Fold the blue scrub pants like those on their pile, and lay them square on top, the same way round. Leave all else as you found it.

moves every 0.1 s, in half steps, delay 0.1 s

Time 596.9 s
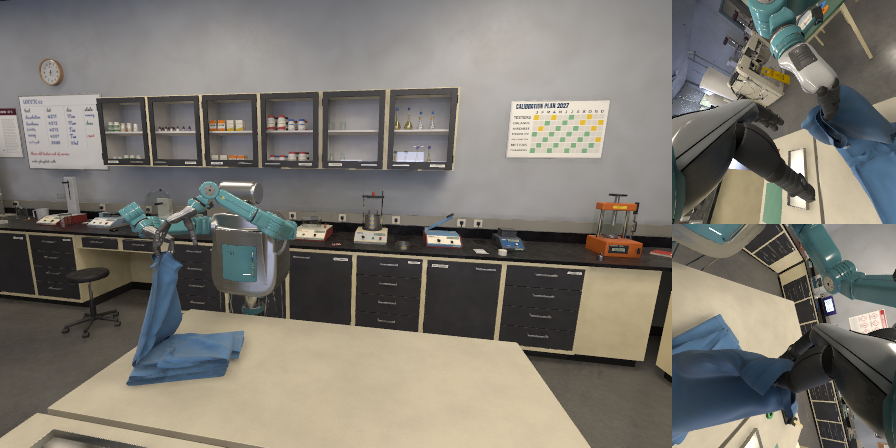C510 R338588541516591462596493526001t515536625i522551626m505553627e284570611 L358568530500598481592507538096t515512623i521394624m504394626e436558574

R498498501501500492500 L495514504510474510500
R498500501500500490500 L497516505510474510500
R498500501500500490500 L497516505509472511500
R498500501500500490500 L497516505509472511500
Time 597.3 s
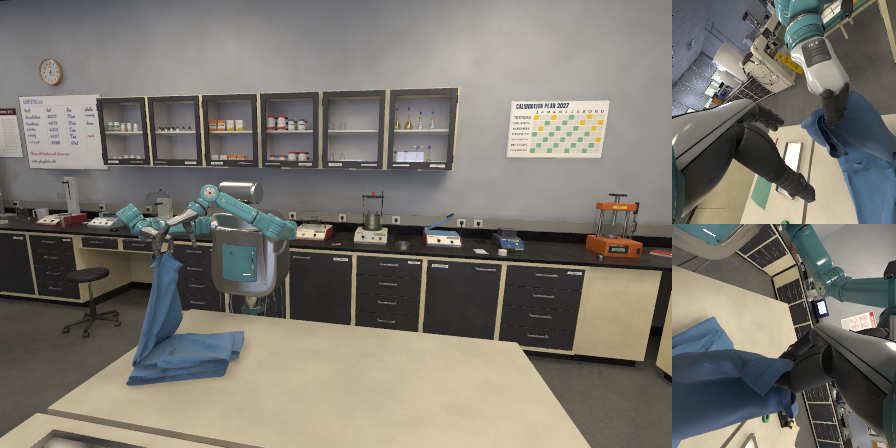C510 R338588542522590462596487526001t515536625i522551626m505553627e282573612 L357571531496599488582510556096t515512623i521394624m504394626e438560573

R498500501501500492500 L497516505511474511500
R498500501499500493500 L495518504511474511500
R498498501499502493500 L497518502510474510500
R498498501501500494500 L498520504510474510500
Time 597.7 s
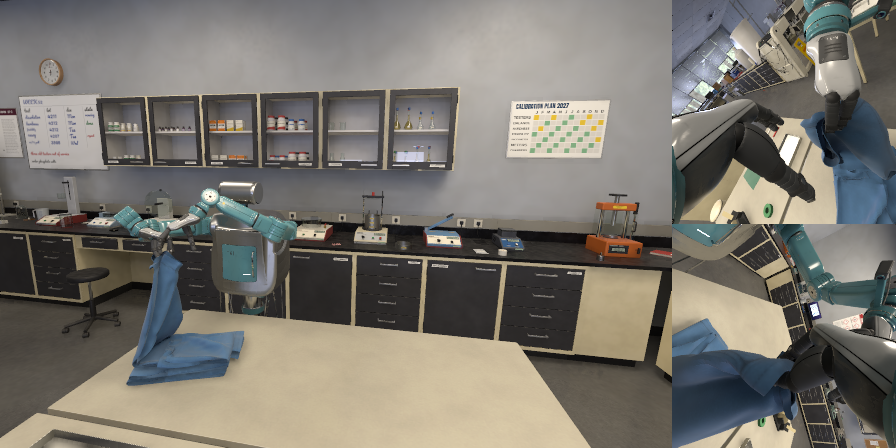C510 R338588542527588462595482526001t515536625i522552626m505553627e282574612 L356575532491599494570511570096t515512623i521394624m504394626e439562572

R500500500500500497500 L498520504509472511500
L498520504509474511500e506508498
L498520504507476509500e510506500
L497522505507480509500
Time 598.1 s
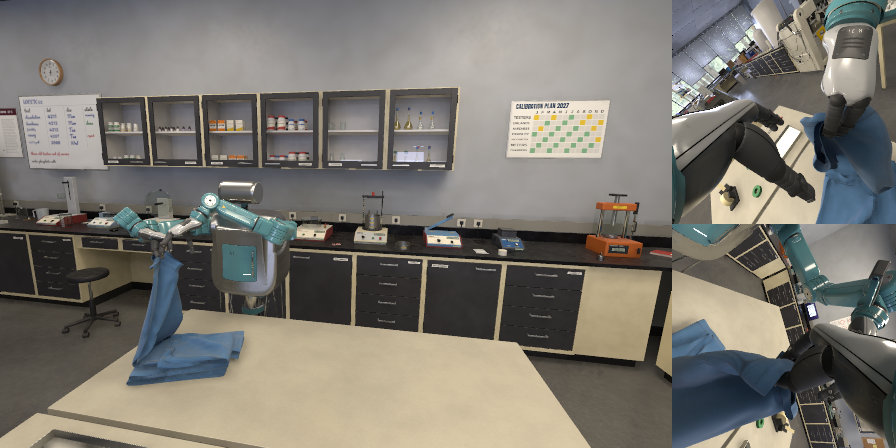C510 R338588542528588462595480525001t515536625i522552626m505553627e281575613 L356579533484599498555511583096t515512623i521394624m504394626e441565572

L497528505506484508500
R500498500 L498530504503488508500
L499532506503488508500
L499534506502488509500
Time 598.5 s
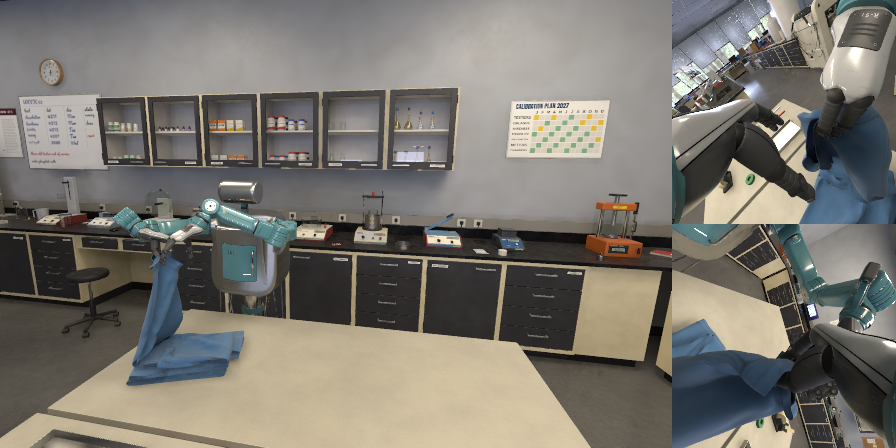C510 R338588542528588462595480525001t515536625i522552626m505553627e281575613 L355585534477597499543510590096t515512623i521394624m504394626e443569571

L497534505501490507500
L497534505502490506500
L498530504503488508500
L498526504502488509500
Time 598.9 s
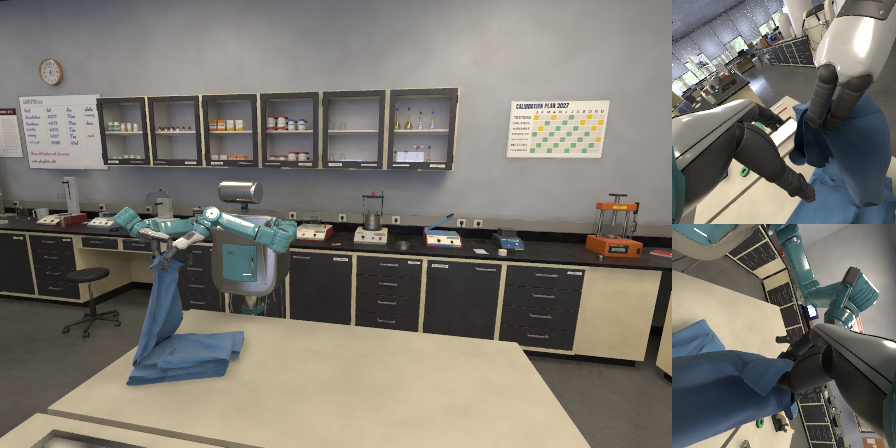C510 R338588542528588462595480525001t515536625i522552626m505553627e281575613 L354591535473596499536511593096t515512623i521394624m504394626e444573571

L497520502502490509500
L493516501502492506500
L488510497501494504500
L481508495501494504500
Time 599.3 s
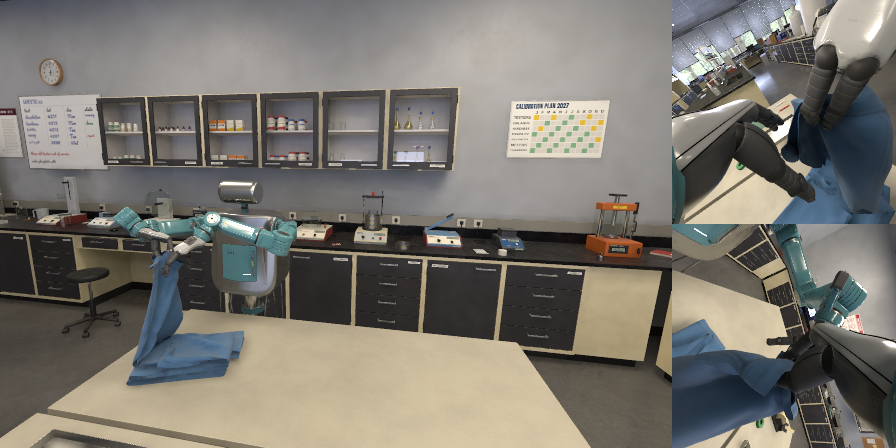C510 R338588542528588462595480525001t515536625i522552626m505553627e281575613 L353595535468595498528512595096t515512623i521394624m504394626e445577571

L478508492501494504500
L480506490501494504500
L481504489501496504500
L489502489501496504500
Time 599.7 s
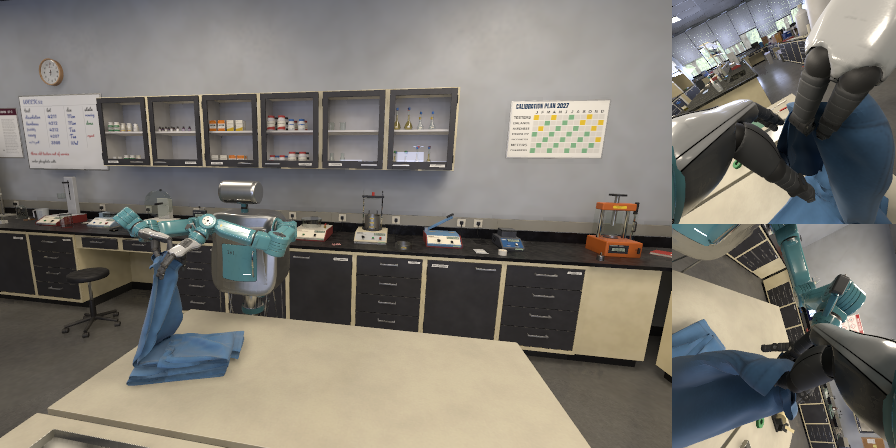C510 R338588542528588462595480525001t515536625i522552626m505553627e281575613 L348597533465593497524512596096t515512623i521394624m504394626e440578571

L494502492
hold
hold
hold
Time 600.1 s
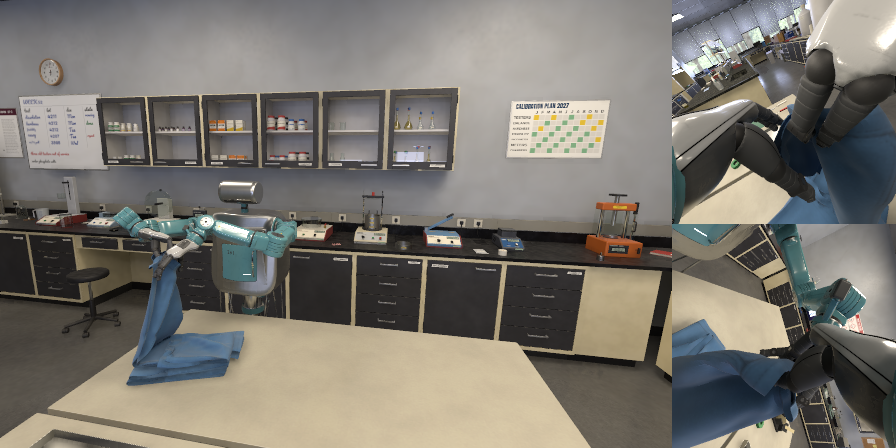C510 R338588542528588462595480525001t515536625i522552626m505553627e281575613 L347597532464593497523512597096t515512623i521394624m504394626e439578571

hold
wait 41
L498500494500502500500
L494500489500506500500
L493500488500508497500
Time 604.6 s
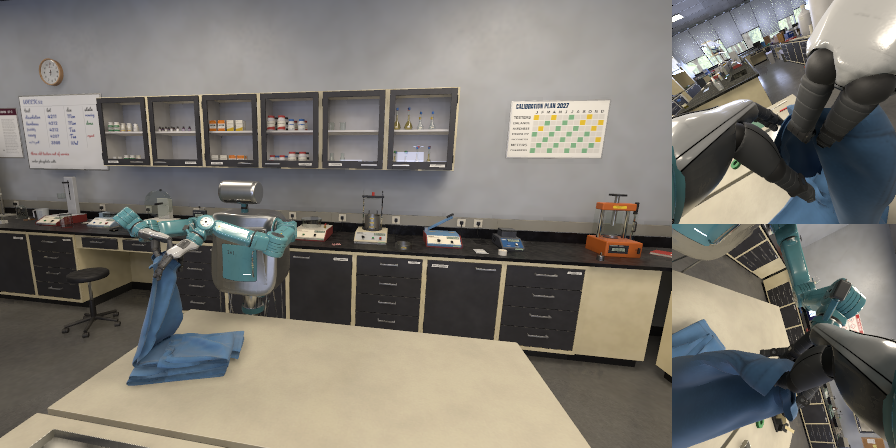C510 R338588542528588462595480525001t515536625i522552626m505553627e281575613 L347597531464593497523512597096t515512623i521394624m504394626e439578571

L494500487500506497500
L493500485499506498500
L493500485498508497500
L495502484499512493500
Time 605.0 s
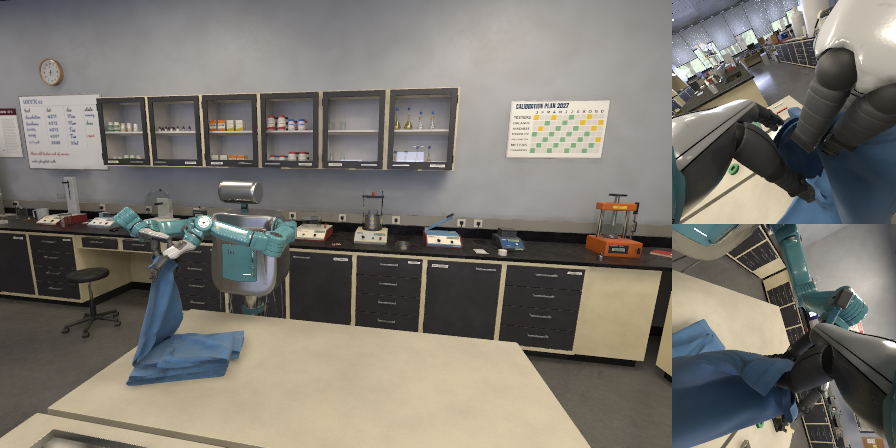C510 R338588542528588462595480525001t515536625i522552626m505553627e281575613 L345597528465594499529512595096t515512623i521394624m504394626e437578571

L495500484499514493500e487484500
L495500484499514493500
L495502484498514491500
L494502487500516490500
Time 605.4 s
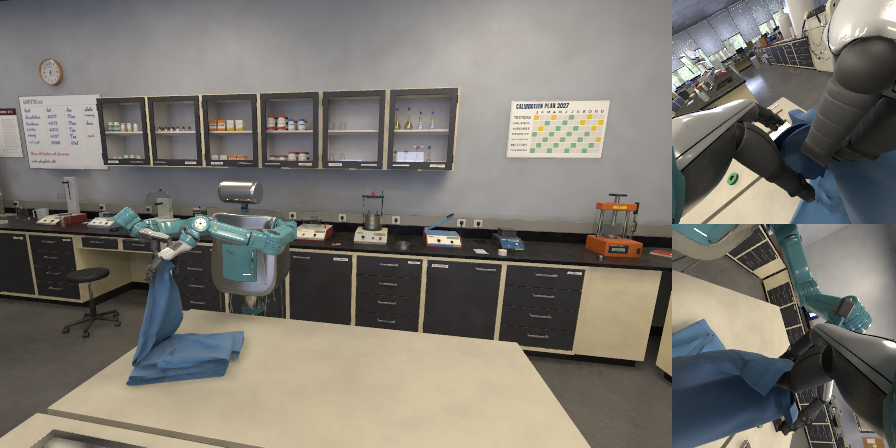C510 R338588542528588462595480525001t515536625i522552626m505553627e281575613 L345598525470595502538510592096t515512623i521394624m504394626e435576571

L494500489500516490500
L494500492497518490500
L493500495495520491500
L490500497494522489500
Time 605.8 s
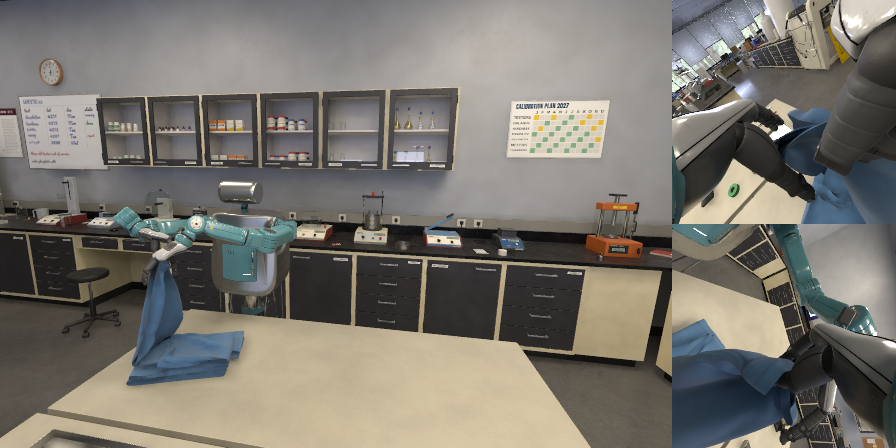C510 R338588542528588462595480525001t515536625i522552626m505553627e281575613 L344598523478597504549508587096t515512623i521394624m504394626e430574572

L489500499494524489500
L487500500494524489500
L487500500494524489500
L488500501494524489500
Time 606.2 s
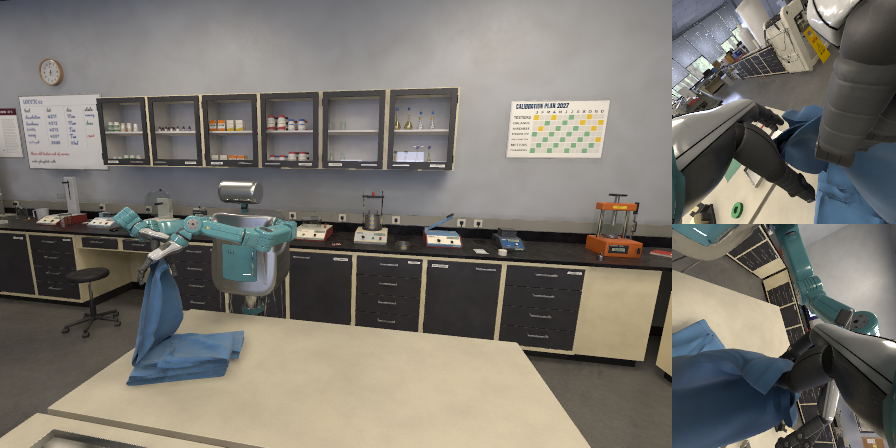C510 R338588542528588462595480525001t515536625i522552626m505553627e281575613 L341598522487599503566506575096t515512623i521394624m504394626e424572573

L488500501493524491500
L488500501493524491500
L488498501493524491500
L490498503492524493500
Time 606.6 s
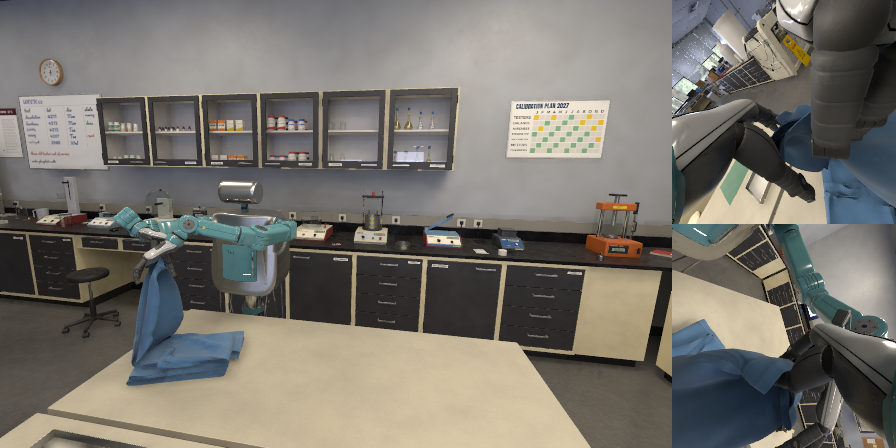C510 R338588542528588462595480525001t515536625i522552626m505553627e281575613 L339598523494600500578504562096t515512623i521394624m504394626e419571574

L491500505491522495500
L493500508491522495500
L495500509492522496500
L495498509492522496500
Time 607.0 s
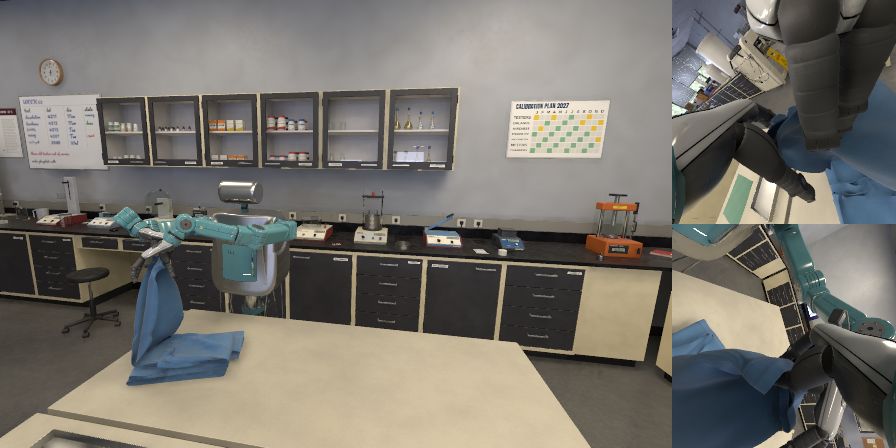C510 R338588542528588462595480525001t515536625i522552626m505553627e281575613 L338598524498600494588505548096t515512623i521394624m504394626e417571575

L493498511492522496500
L494498512492522496500
L496500514492520496500
L499500508495512497500
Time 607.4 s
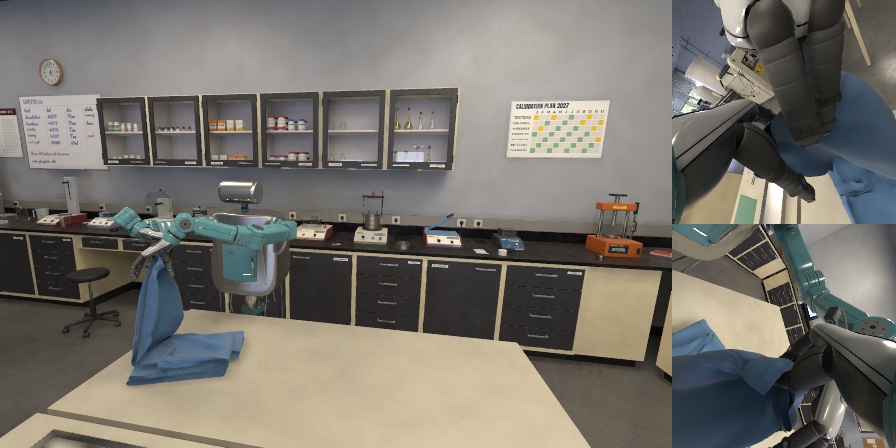C510 R338588542528588462595480525001t515536625i522552626m505553627e281575613 L336598526499599488594505533096t515512623i521394624m504394626e417571575

hold
hold
hold
hold
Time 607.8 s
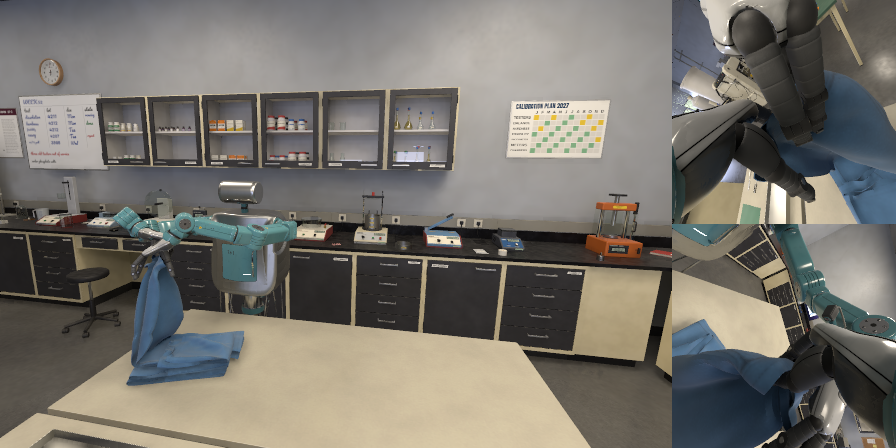C510 R338588542528588462595480525001t515536625i522552626m505553627e281575613 L336598526500599487596504529096t515512623i521394624m504394626e417571575

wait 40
L498498501t500494501i500506501m500502499
L498498501500502500500t500491501i500509501m500505500
L500498500i500508501
L501498502t500494500i500506500m500506500
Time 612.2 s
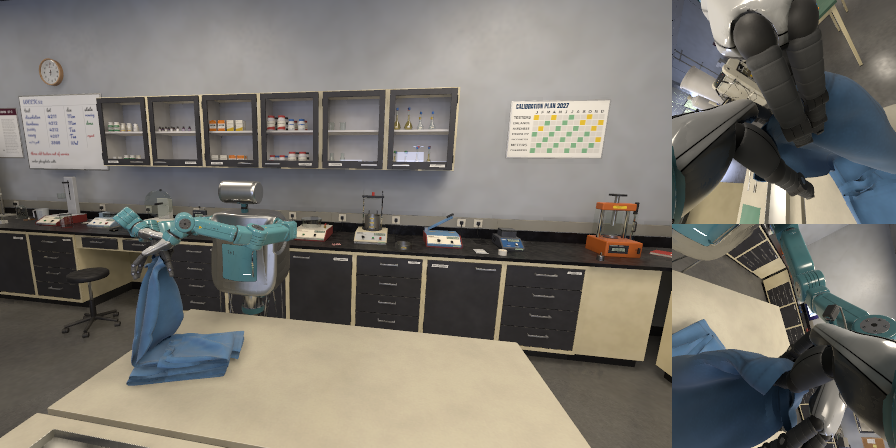C510 R338588542528588462595480525001t515536625i522552626m505553627e281575613 L336597526500599487596504528091t515505624i521402625m504397625e417571575

L501498502t500494500i500505500m500505500
Lt500494500i500505500m500505500
L500498500t500493500i500505500m500505500
Lt500493500i500505500m500505500
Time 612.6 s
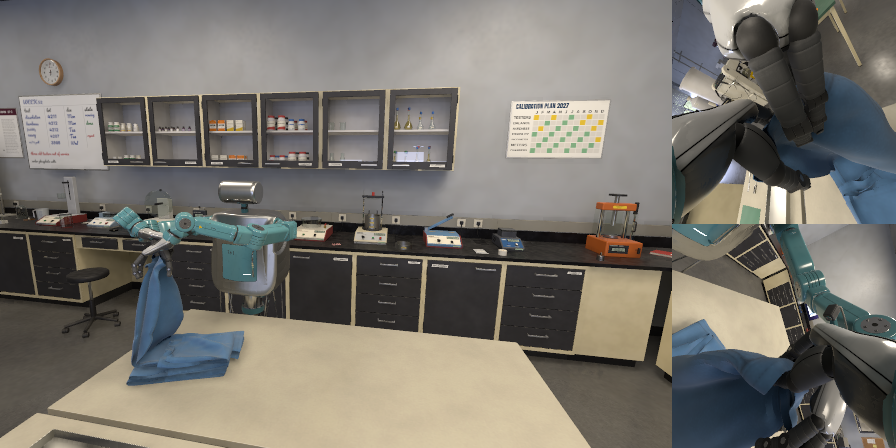C510 R338588542528588462595480525001t515536625i522552626m505553627e281575613 L336597527500599487596504528078t515498624i521408625m504403625e417571575

L501498502t500494500i500505500m500505500
Lt500494500i500505500m500505500
L501498502500502500500t500495500i500505500m500505500
Lt500495500i500505500m500505500
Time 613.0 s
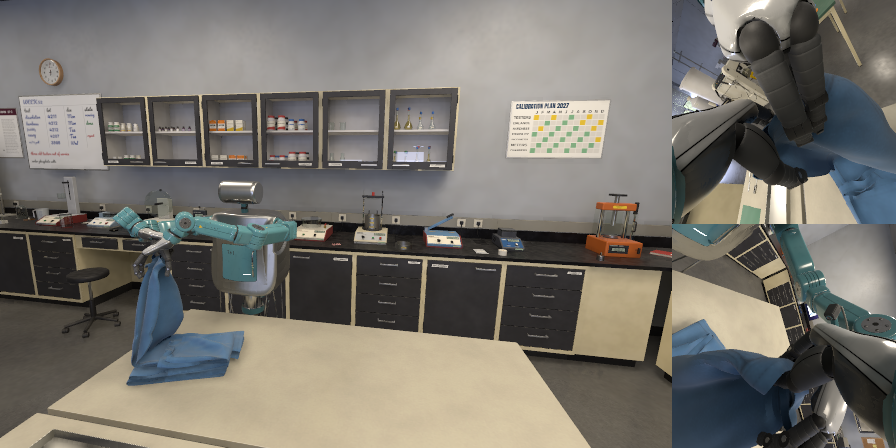C510 R338588542528588462595480525001t515536625i522552626m505553627e281575613 L337597527500599487596504528065t515491624i521414625m504409625e417571575

L501498502t500495500i500505500m500505500
Li500505500m500505500
L503498500t500496500i500505500m500505500
Lt500497500i500505500m500505500
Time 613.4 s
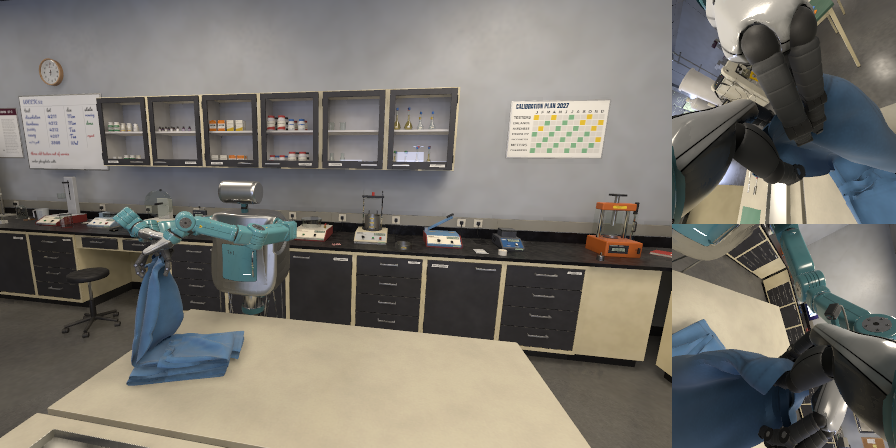C510 R338588542528588462595480525001t515536625i522552626m505553627e281575613 L337596527500599487596504527055t515487624i521419625m504414625e418571575

L500498500t500496500i500505500m500505500
L500496500i500505500m500505500
L501496502t500497500i500505500m500505500
L501498502500502500500t500497500i500505500m500505500
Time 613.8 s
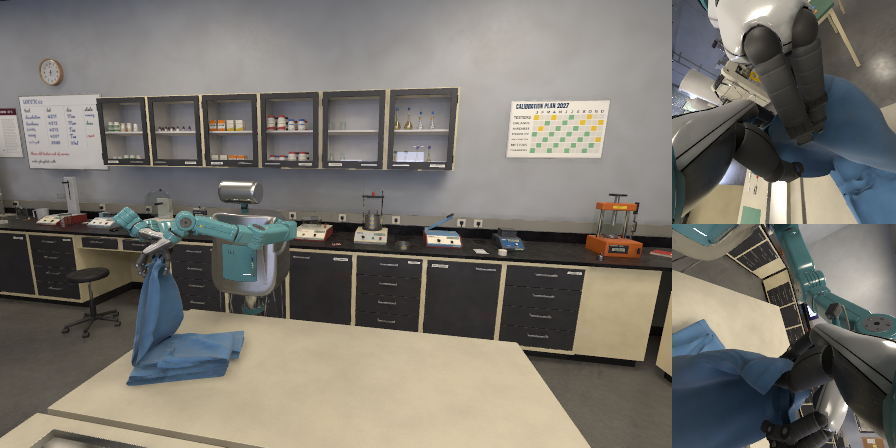C510 R338588542528588462595480525001t515536625i522552626m505553627e281575613 L337596527500599487596504527044t515483624i521426625m504421625e418571575

Lt500497500i500505500m500505500
L501500502t500496500i500505500m500505500
L501498502i500505500m500505500
L503498500t500496500i500505500m500505500
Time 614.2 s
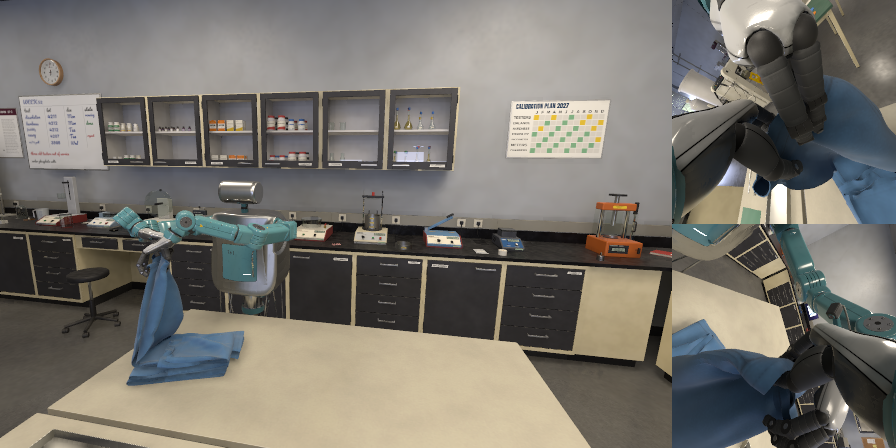C510 R338588542528588462595480525001t515536625i522552626m505553627e281575613 L337596527500599487596504527035t515479624i521432625m504427625e418571575

L503498500t500496500i500505500m500505500
L503498500t500496500i500505500m500505500
L501498502t500496500i500505500m500505500
L501496502t500496500i500505500m500505500
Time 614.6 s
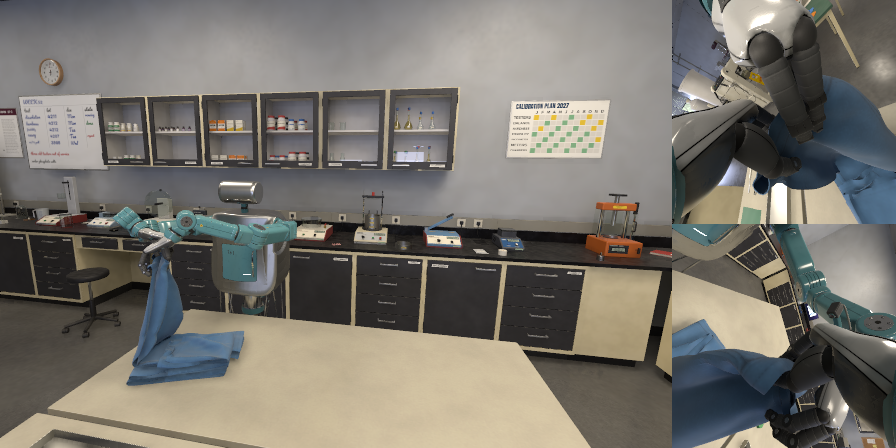C510 R338588542528588462595480525001t515536625i522552626m505553627e281575613 L338595527500599487596504527026t515475624i521437625m504432625e418571575

Lt500496500i500505500m500505500
L501498502t500496500i500505500m500505500
L502498503t500496500i500505500m500505500
Lt500496500i500506500m500505500
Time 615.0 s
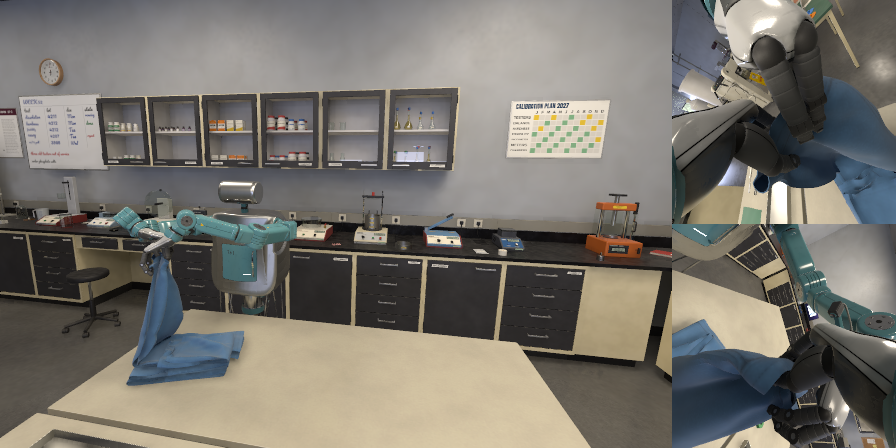C510 R338588542528588462595480525001t515536625i522552626m505553627e281575613 L338595528500599487596504527014t515471624i521443626m504439625e419570574

L503498500t500495500i500506500m500505500
L503498500t500495500i500506499m500505500
L501498502500502500500t500495500i500506498m500505500
L501498502t500495500m500505500
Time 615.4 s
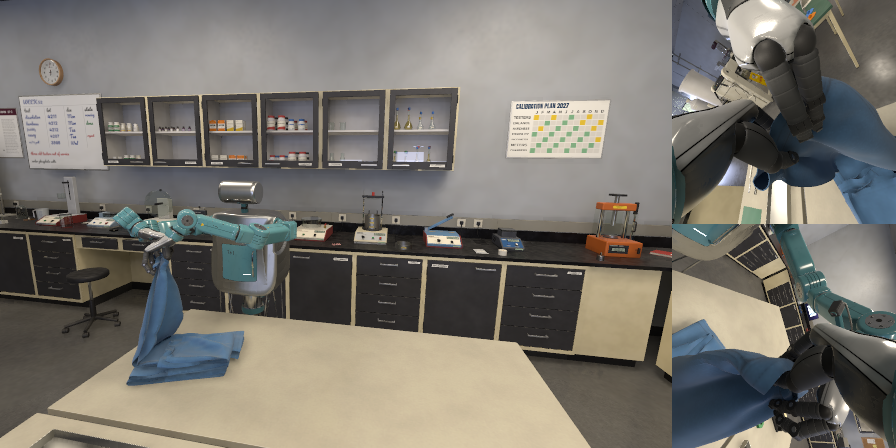C510 R338588542528588462595480525001t515536625i522551626m505553627e281575613 L338594528500599487596504527005t515466624i521448626m504444626e419570574

L501498502t500494500m500506500
L503496500t500493499m500506499
L503498500t500495499i500501500m500502499
Lt501484495i499509497m500505497
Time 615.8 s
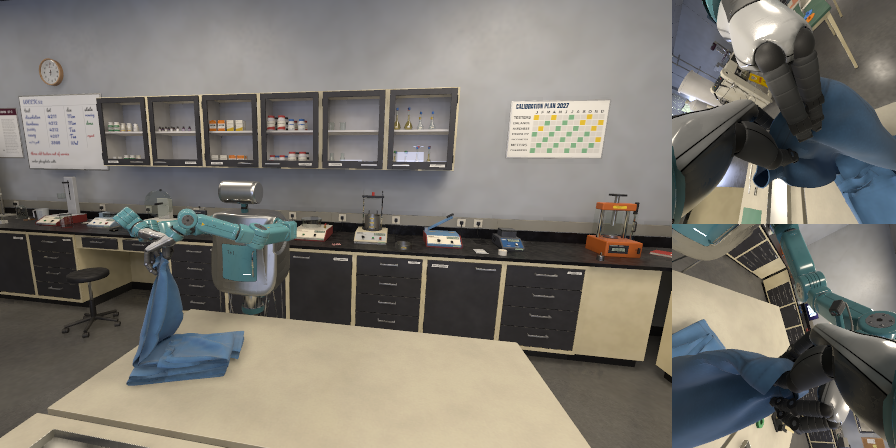C510 R338588542528588462595480525001t515536625i522552626m505553627e281575613 L339594528500599487597504526001t515465626i521449626m504450626e420570574

Lt502474490i498517493m501508496
Lt503468485i497522489m501510494
hold
Li498521490
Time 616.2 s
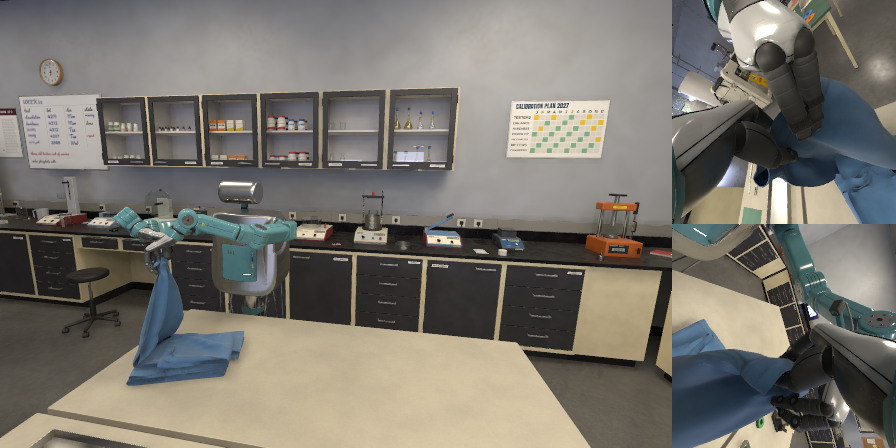C510 R338588542528588462595480525001t515536625i522552626m505553627e281575613 L339594528500599487597504526000t516463625i522449626m505451625e420570574

hold
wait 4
R497496502 L497496502
R494494505 L494492505
R492490506500500503500 L492488506
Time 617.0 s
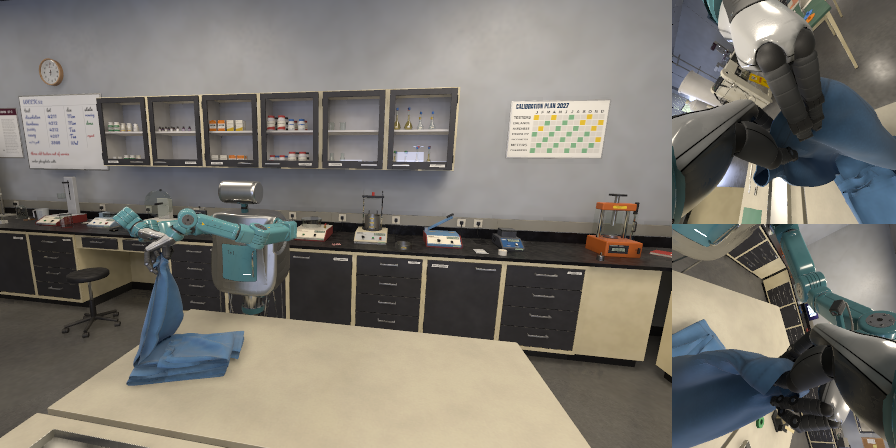C510 R337588542528588462595480525001t515536625i522552626m505553627e281575613 L339593528500599487597504526000t516463625i522450626m505451625e420570574

R492490506 L492488506
R491490507500502503500 L492486506497502500500
R489490509501502504500 L489486506e494484505
R488488507 L488486507
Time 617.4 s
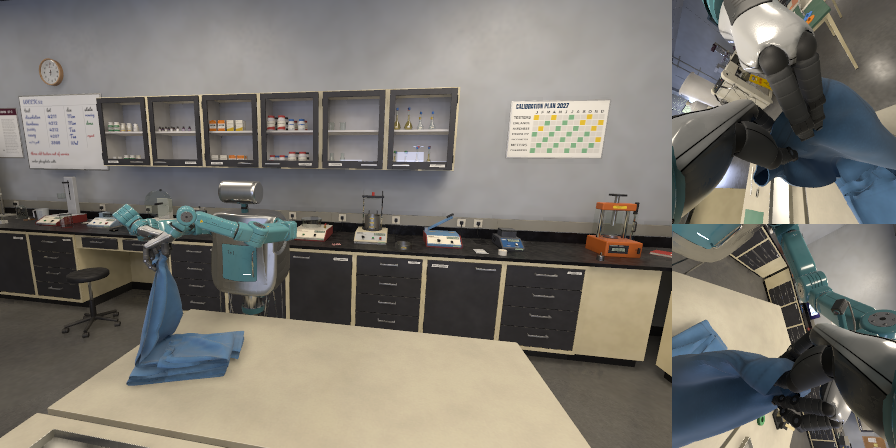C510 R335586544526589462595483524001t515536625i522551626m505553627e279573614 L336591530500599486597504525000t516463625i522450626m505451625e418568575

R488490507501500504500 L488486507
R488490507499500506500 L489488509
R488490507499502506500 L488486507500502500500
R487492510 L488486507
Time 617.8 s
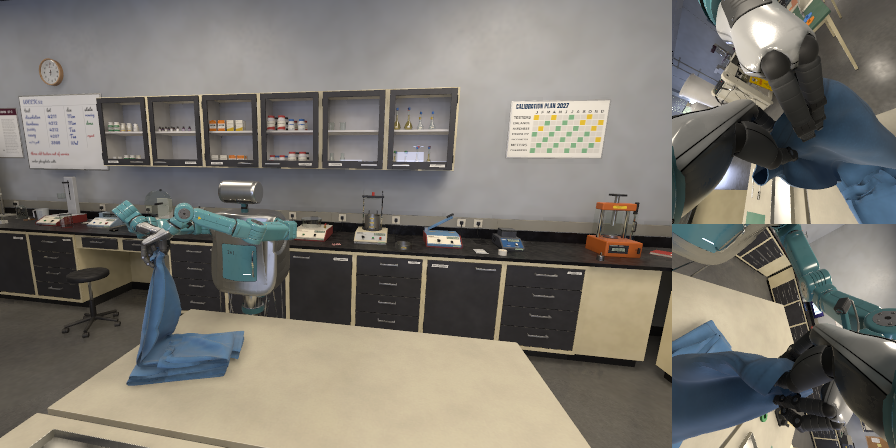C510 R332584545522590462596486524001t515536625i522551626m505553627e278571615 L334588531500599486597504524000t516463625i522450626m505451625e415565576

R487492510501500504500 L486488508497502500500
R489494509499500506500 L487490510496500498500e494480505
R488494507e490488510 L489490509496500498500e497480502
R486496508500500503500 L489490509494500499500e497484502
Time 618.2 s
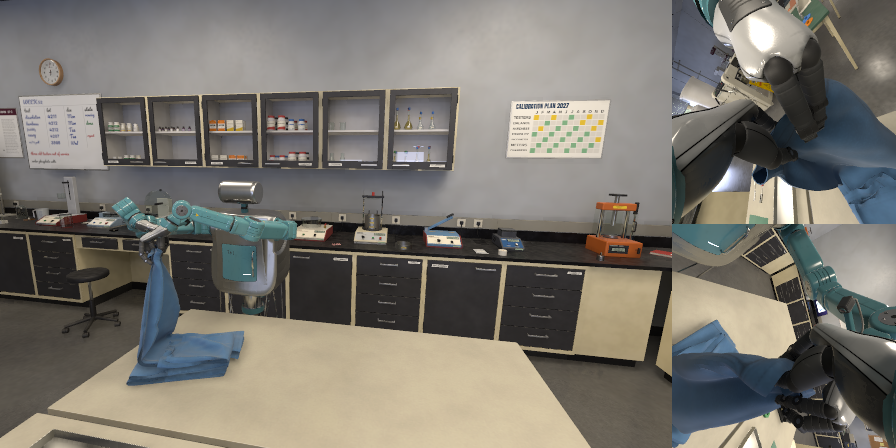C510 R330583547520590461597489523001t515536625i522551626m505553627e277570616 L332586532500599484597504524000t516463625i522450626m505451625e414563577

R486494508498500504500 L486490508494500499500e495488507
R489496509498500504500 L488492507494500499500e494486505
R491496507500500503500 L489492509496500498500e492486506
R491498507500500503500 L489494509496500498500e496486508
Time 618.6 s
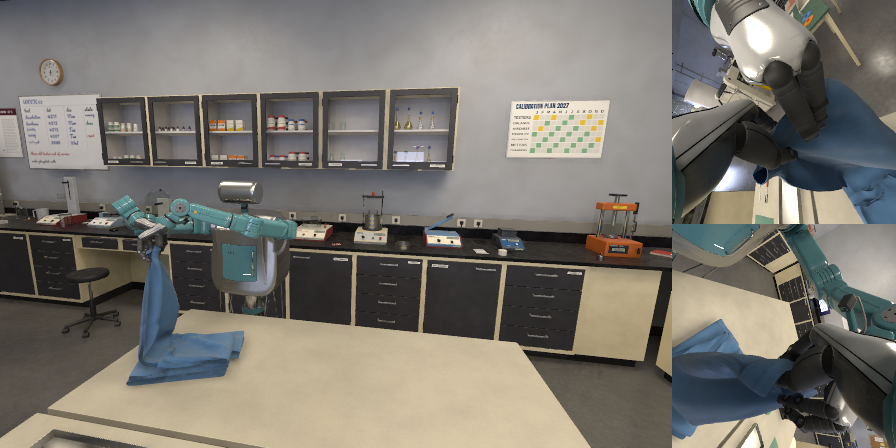C510 R327581549517590460597492523001t515536625i522551626m505553626e275568618 L329584534501598480597504524000t516463625i522450626m505451625e412560579

R491498507500500503500 L491494507494500499500e495484504
R489498506500500503500 L491496505e499488506
R491496505500500503500 L492494506497500500500
R494500505500500503500 L492498506497500500500
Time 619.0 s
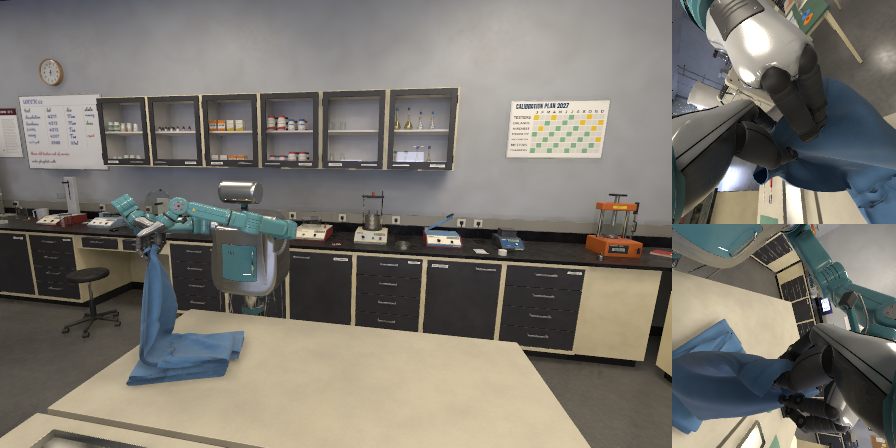C510 R325581550516590460597494524001t515536625i522551626m505553626e274568619 L327583536502597477597504524000t516463625i522449626m505451625e412557580

R494500502500500503500 L494496505497500500500
R497500502 L497498502e500492503
R498500501 Le501494502
hold
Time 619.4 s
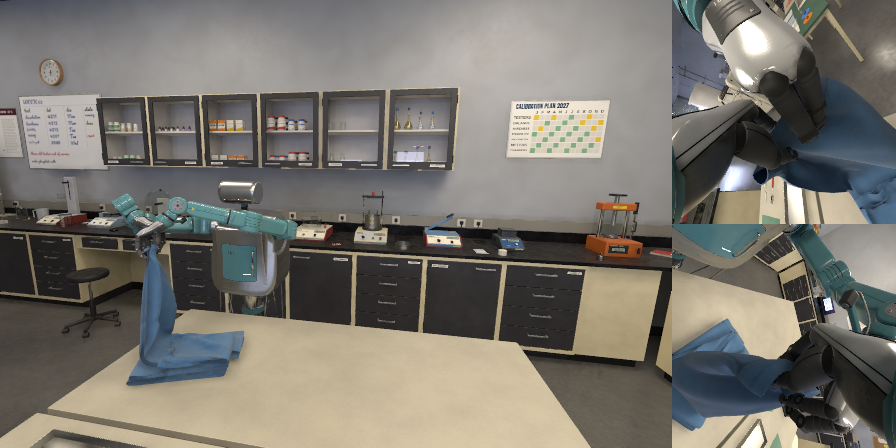C510 R324581550515590460597495524001t515536625i522551626m505552626e273568620 L326583536502597475597504524000t516463625i522450626m505451625e411556580

hold
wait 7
L500500500
R497504500498500501500 L497504500500500503500
R492510499498500504500 L492508499498500507500
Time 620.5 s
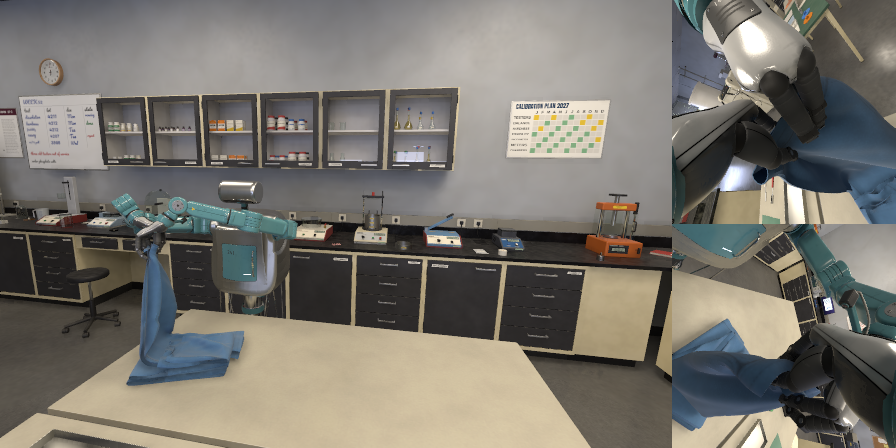C510 R324581550515590460597495524001t515536625i522551626m505552626e273568620 L326583536502597476597504524000t516463625i522450626m505451625e411556580

R488514497499500506500 L489512499497500510500
R486514498499500506500 L488514497497500510500
R485516497499500506500 L485518497496500511500
R482518496498500507500 L483518498497500512500
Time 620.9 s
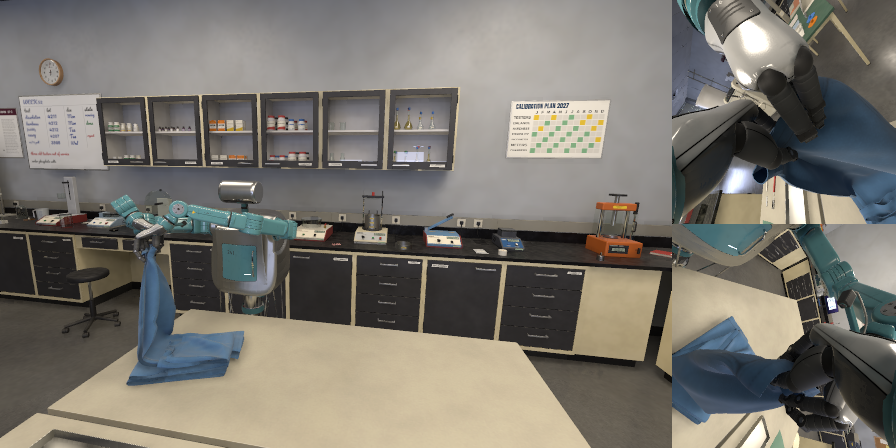C510 R322583550512591459597498524001t515536625i522551626m505552626e272568620 L324586535496597474597510524000t516463625i522449626m505451625e413558579

R482520496498500507500 L483518495497500512500
R482520496499500508500 L483520495497500515500
R480520498499500508500 L482522496495500517500
R479522496497500510500 L482522499497500515500
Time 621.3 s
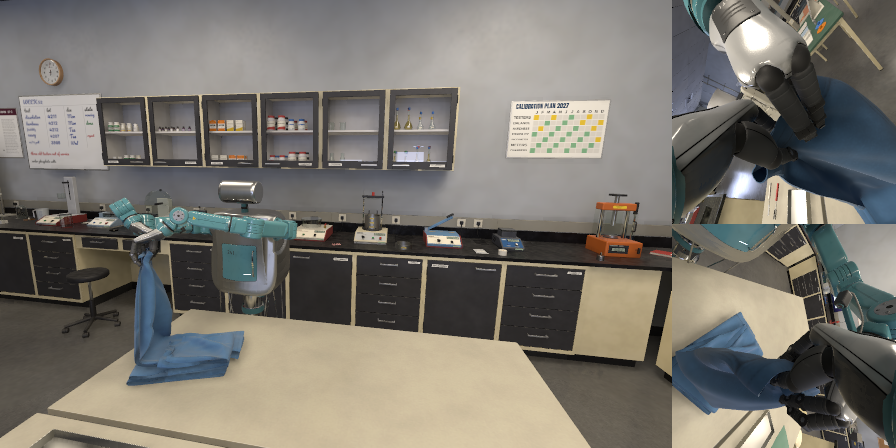C510 R317588549506591458597504524001t515536625i522551626m505552626e271570621 L319590535486595471595521523000t516463625i522449626m505451625e415564577

R479522496497500510500 L480522498497500515500e509514495
R479522496499500508500 L480522498497500515500e506516495
R482522496498500507500 L482520496497500515500
R482522496498500507500 L482522496497500515500
